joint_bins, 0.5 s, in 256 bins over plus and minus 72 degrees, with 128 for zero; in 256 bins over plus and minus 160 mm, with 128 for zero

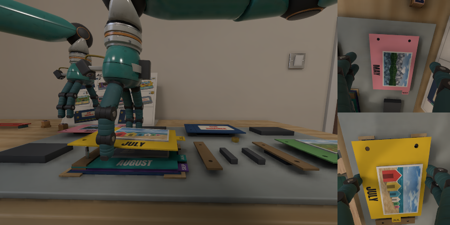R joints 127 31 -79 100 99 -83 97, 408 91 55, 4 5 -100, 100 0 4, 105, tips 0 -61 146, 12 61 147, -12 61 147. L joints 114 72 -75 82 99 -95 -143, 584 294 84, 0 1 -100, 100 1 0, 126, tips 0 73 145, 12 -71 147, -12 -71 147. Torso joints 381. Base. Head 1 6. Camera 187 2 118, 99 2 -10, 2 -100 0

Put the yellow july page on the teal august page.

126 127 127 127 126 129 128 183 128 128 128 128 128 128 128 128 128 128 128 128 128 128 128 128 255 128 128 128 128 128 128 128 128 128 128 128 128 128 128 128
